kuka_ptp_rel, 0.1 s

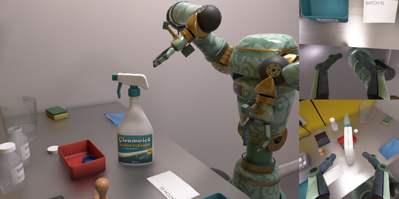R joints 133 8 -101 93 -100 99 15, 447 4 298, 67 -36 -64, -47 -88 1, 47, tips 0 -29 96, 0 29 97. L joints 134 77 -122 134 -92 80 -34, 329 241 132, 26 0 -97, 0 -100 0, 22, tips 0 16 96, 0 -17 97. Torso joints 363. Camera 783 628 405, -43 -86 -28, -89 45 -1

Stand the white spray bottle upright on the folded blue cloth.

R: PTP_REL {A1 -0.83, A2 0.23, A3 -0.68, A4 -0.43, A5 -0.92, A6 -0.84, A7 -0.31}
R: GRIP(47.0)
L: GRIP(22.1)
